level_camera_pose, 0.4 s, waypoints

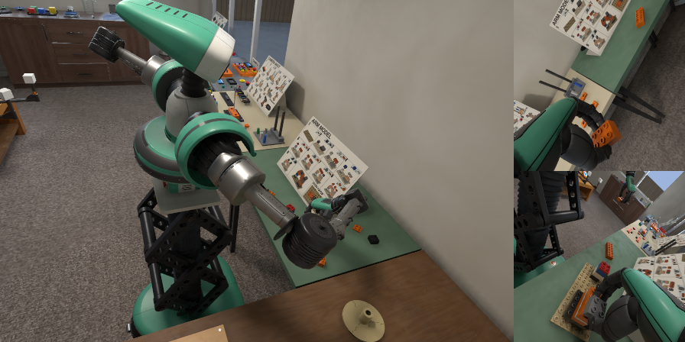R 298 784 743, -2 100 0, -59 -1 81, 26, tips 15 26 124, 23 66 125, 6 66 125, -10 43 56, -22 42 51. L -221 751 1299, -3 98 21, -100 -3 -1, 26, tips 15 -25 124, 24 -66 125, 6 -65 125, -10 -43 56, -22 -42 51. Base. Camera 884, 7 60 79, 99 -11 0
R575696436498600500441499581026t500500500i500500500m500500500r500500500l500500500 L445688575497598521400497499026t500500500i500500500m500500500r500500500l500500500 B500500500

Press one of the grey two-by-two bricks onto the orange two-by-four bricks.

R574697436498600500441499581011t503529490i498485495m500486495l501499501 L445688575498598520400498499011t504469489i498514495m500515493l501502502 B500500499
